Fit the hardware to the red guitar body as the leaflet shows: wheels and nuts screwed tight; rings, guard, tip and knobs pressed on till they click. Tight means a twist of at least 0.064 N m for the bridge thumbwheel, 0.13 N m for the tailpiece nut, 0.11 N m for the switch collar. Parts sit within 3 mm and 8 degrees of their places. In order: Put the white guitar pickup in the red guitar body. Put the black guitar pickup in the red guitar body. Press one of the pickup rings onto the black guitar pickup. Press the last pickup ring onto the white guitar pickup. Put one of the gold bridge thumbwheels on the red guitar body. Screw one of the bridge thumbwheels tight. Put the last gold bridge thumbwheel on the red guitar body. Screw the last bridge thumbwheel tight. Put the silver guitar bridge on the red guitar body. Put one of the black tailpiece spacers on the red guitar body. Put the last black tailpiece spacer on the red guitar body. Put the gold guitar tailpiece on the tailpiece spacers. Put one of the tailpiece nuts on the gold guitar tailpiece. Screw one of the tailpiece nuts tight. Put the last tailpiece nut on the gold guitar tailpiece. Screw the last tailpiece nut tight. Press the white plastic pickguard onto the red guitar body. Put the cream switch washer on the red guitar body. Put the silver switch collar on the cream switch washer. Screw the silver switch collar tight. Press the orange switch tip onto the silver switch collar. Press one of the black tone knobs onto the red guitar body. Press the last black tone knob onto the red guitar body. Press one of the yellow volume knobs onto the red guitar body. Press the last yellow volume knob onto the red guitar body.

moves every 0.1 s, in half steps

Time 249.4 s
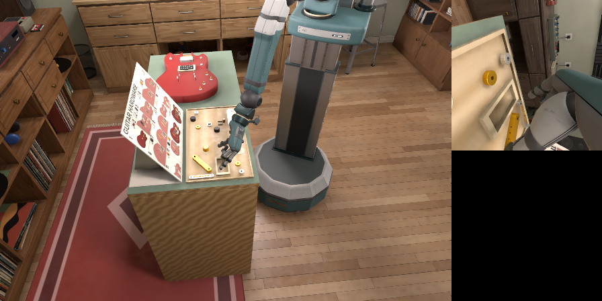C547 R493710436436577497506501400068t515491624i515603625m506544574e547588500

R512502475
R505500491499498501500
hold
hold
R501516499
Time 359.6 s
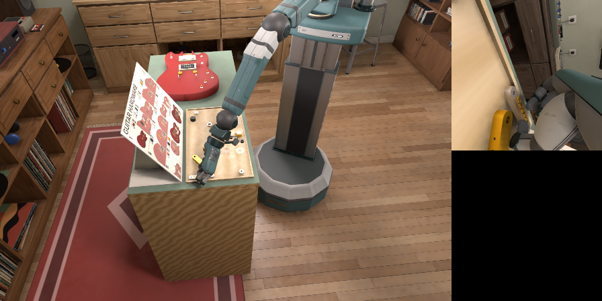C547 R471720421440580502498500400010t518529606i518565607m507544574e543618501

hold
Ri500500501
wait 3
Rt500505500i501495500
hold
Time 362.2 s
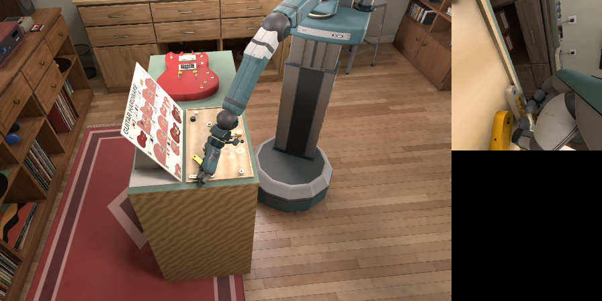C547 R471719421440580502498500400002t518534606i518558608m507544566e543618501

R499492499i500498499
Rt500502499m500500501
Ri500498500
hold
Rt500504501i500497501m499500507
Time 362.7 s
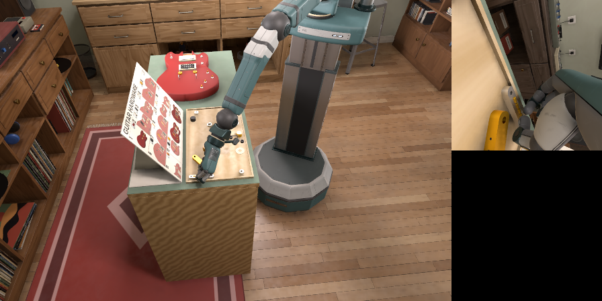C547 R471718421440580501498500400000t518535605i519555607m507544567e543617501

Ri501496501
Rt500498501i500501501
Rt500490501i499512500
hold
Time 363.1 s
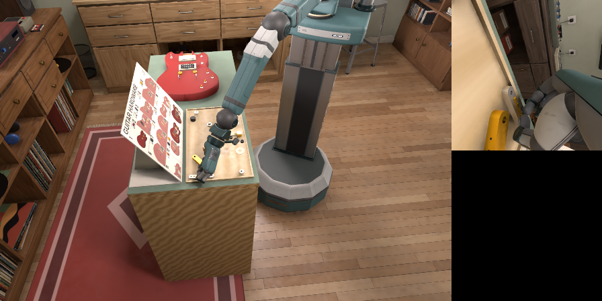C547 R471718421440580501498500400001t518535607i519557608m506544574e543617501

hold
Rt500498500i499503500
hold
Rt500500499
R507500501501502496500
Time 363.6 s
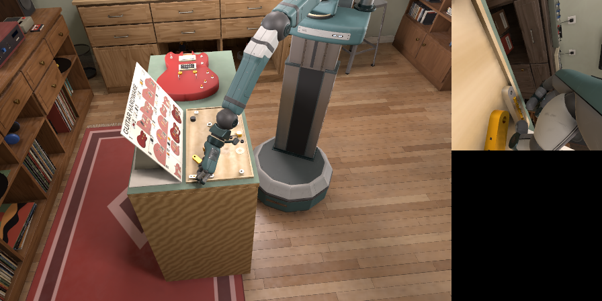C547 R471718421440580501498500400011t518528607i518565608m506544574e543617501

R520498502500504492500
R528498502500506489500
R531498502498506487500
R531498502499508486500
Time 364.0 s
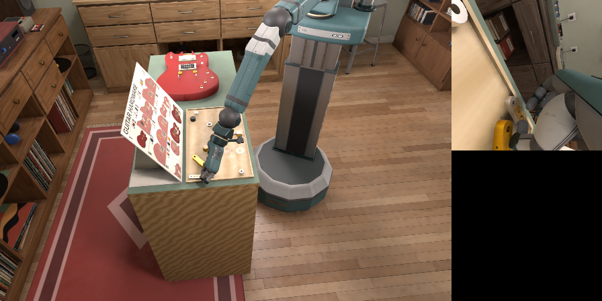C547 R476718421446584503494500400011t518529606i518565608m506544574e544613500

R530500503499508486500
R521504501
R511512500501502496500
R506512500
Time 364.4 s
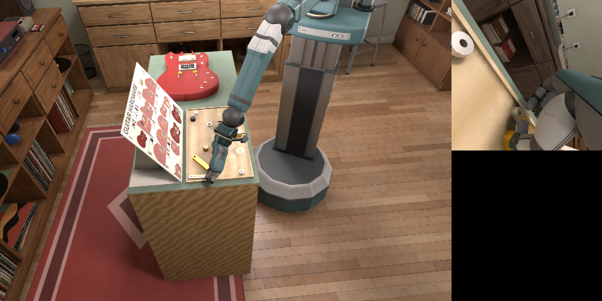C547 R481719421452588505491500400011t518529606i518565608m506544574e545611499

R501510501
hold
hold
Rt501504501i501495500
hold
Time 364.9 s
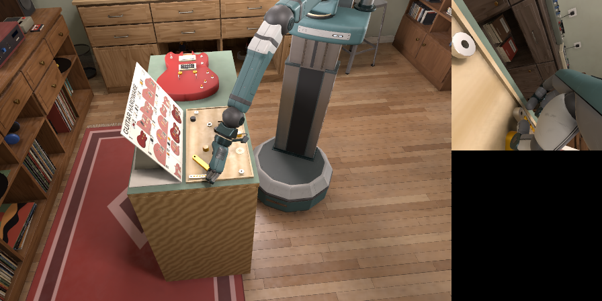C547 R481719422453588505491501400010t517530605i518565608m506544574e545612499

Ri500495500
Rt501502501i500495500
Ri500495500
Rt501502501i501495500
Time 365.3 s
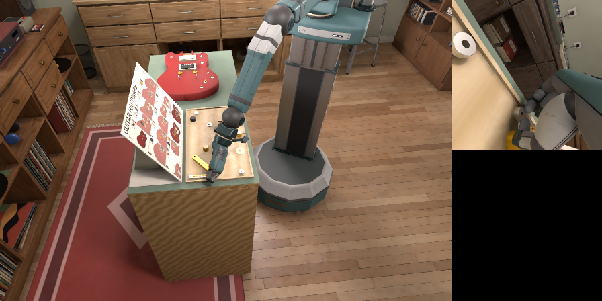C547 R481720422453588505491501400003t517534606i518559608m506544574e545612499

Rt501500500i500499499
Ri501497498m500500499
Rt501501499m500500497
Rt501502499i500496498
Rm500500497
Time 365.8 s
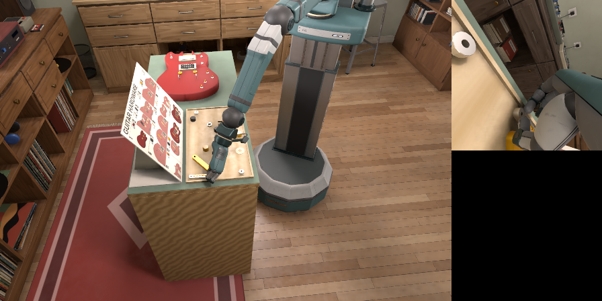C547 R481720422453588505491501400002t517534606i518558608m506544571e545612499

Rm500500497
Rm500500497
hold
Rm500500497
R504506501499500501500
R516506501499496504500
